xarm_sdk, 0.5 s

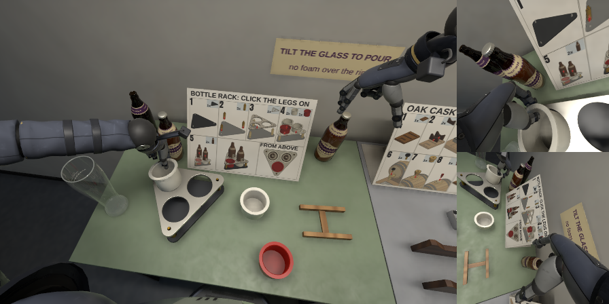R 531 -247 1235, -11 -25 -96, 57 78 -27, 96, tips 15 -12 123, 23 106 124, 6 106 125, -10 41 66, -21 39 60. L 482 276 978, -24 -8 -97, -91 -34 25, 5, tips 15 -40 125, 24 -57 126, 6 -62 125, -10 -40 66, -22 -39 59. Base. Head 9 54. Camera 122 11 1599, 57 9 -81, 15 -99 0
right.set_servo_cartesian([531.3, -247.1, 1235.0, -164.3, 3.3, 144.7])
right.set_gripper_position(850)
right.move_thumb(15.1, -12.0, 122.8)
right.move_index(23.4, 105.7, 124.3)
right.move_middle(6.2, 106.5, 125.0)
right.move_ring(-9.6, 40.5, 66.2)
right.move_little(-21.4, 39.3, 59.6)
left.set_servo_cartesian([482.0, 275.9, 978.2, 165.4, 0.7, -69.5])
left.set_gripper_position(45)
left.move_thumb(15.1, -39.7, 124.5)
left.move_index(23.7, -57.1, 125.7)
left.move_middle(6.5, -62.3, 125.4)
left.move_ring(-10.2, -39.8, 66.1)
left.move_little(-21.7, -39.4, 59.2)
base.move(0.0, 0.0, 0.0)
head.move(8.8, 54.4)

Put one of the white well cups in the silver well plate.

right.set_servo_cartesian([531.3, -247.0, 1235.1, -164.3, 3.3, 144.7])
right.move_thumb(14.7, -12.4, 122.7)
right.move_index(23.3, 106.5, 123.5)
right.move_middle(6.2, 106.6, 125.0)
right.move_ring(-9.6, 40.6, 66.3)
right.move_little(-21.3, 39.3, 59.4)
left.set_servo_cartesian([480.5, 275.7, 1005.5, 165.4, 0.7, -69.5])
left.set_gripper_position(0)
left.move_thumb(18.0, -66.4, 111.4)
left.move_index(21.0, -41.9, 119.2)
left.move_middle(5.2, -48.3, 119.2)
left.move_ring(-10.2, -39.8, 63.1)
left.move_little(-20.5, -39.5, 55.8)
